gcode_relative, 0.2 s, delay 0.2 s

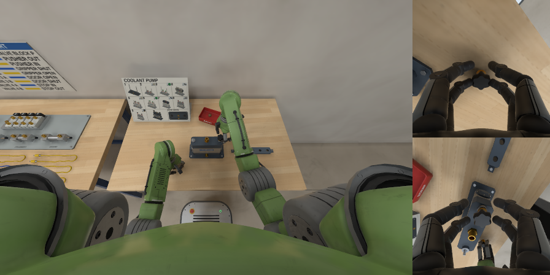R 481 -93 191, 0 -1 -100, -93 -38 0, 41, tips 19 -28 147, 18 29 147, -18 29 147, -18 -29 147. L 351 181 33, 0 0 -100, -65 76 0, 22, tips 19 19 146, 18 -19 146, -18 -22 147, -18 22 147. Base. Head 0 60. Camera 99 0 830, 50 0 -87, 0 -100 0

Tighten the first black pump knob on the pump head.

T1 G91 G1 X0.0 Y0.0 Z0.0 A0.0 B0.0 C0.0 S0.0
T1 M100 (thumb) 0.0 20.5 -7.2
T1 M100 (index) 0.0 -27.8 -10.4
T1 M100 (middle) 0.0 -27.4 -11.7
T1 M100 (ring) 0.0 27.6 -11.1
T2 G91 G1 X0.0 Y0.0 Z0.0 A0.0 B0.0 C0.0 S21.9
